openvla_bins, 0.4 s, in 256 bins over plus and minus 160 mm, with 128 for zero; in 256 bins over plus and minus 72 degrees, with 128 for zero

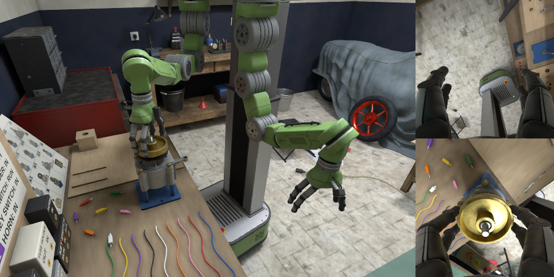R -195 15 796, 1 85 52, 28 -50 82, 86, tips 19 -50 147, 18 52 148, -18 56 147, -18 -54 147. L 343 208 756, 1 85 52, -100 2 -2, 126, tips 18 74 147, 18 -74 147, -18 -74 147, -18 74 147. Base. Camera 645, -1 -85 -52

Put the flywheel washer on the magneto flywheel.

128 128 127 128 128 128 238 127 118 127 128 137 127 128 137 127 128 119 127 128 129 128 128 128 128 255 128 128 128 128 128 128 128 128 128 128 128 128 128 128 128
